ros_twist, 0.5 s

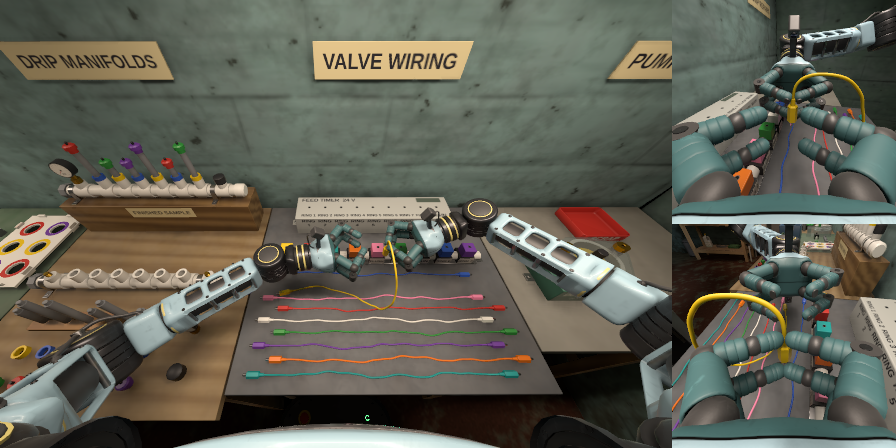R 435 -116 144, -16 92 -36, 99 17 0, 0, tips 19 -8 108, 19 9 109, -19 6 109, -19 -6 109. L 440 -73 158, 20 -98 0, -98 -20 0, 28, tips 19 22 110, 19 -22 110, -19 -22 110, -19 22 110. Base. Head 0 49. Camera 131 -1 592, 66 0 -75, 0 -100 0

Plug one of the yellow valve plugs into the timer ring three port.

right_twist: {linear: {x: 0.000, y: 0.000, z: 0.000}, angular: {x: 0.00, y: 0.00, z: 0.00}}
right_gripper: {position: 0.000}
right_thumb: {thumb_x: 0.000, thumb_y: 0.000, thumb_z: 0.000}
right_index: {index_x: 0.000, index_y: 0.000, index_z: 0.000}
right_middle: {middle_x: 0.000, middle_y: 0.000, middle_z: 0.000}
right_ring: {ring_x: 0.000, ring_y: 0.000, ring_z: 0.000}
left_twist: {linear: {x: -0.001, y: -0.091, z: -0.062}, angular: {x: -0.02, y: 0.00, z: -0.03}}
left_gripper: {position: 0.013}
left_thumb: {thumb_x: 0.000, thumb_y: -0.013, thumb_z: -0.005}
left_index: {index_x: 0.000, index_y: 0.016, index_z: -0.007}
left_middle: {middle_x: 0.000, middle_y: 0.016, middle_z: -0.007}
left_ring: {ring_x: 0.000, ring_y: -0.016, ring_z: -0.007}
cmd_vel: {linear: {x: 0.000, y: 0.000}, angular: {z: 0.000}}
head: {pan: 0.00, tilt: 0.00}
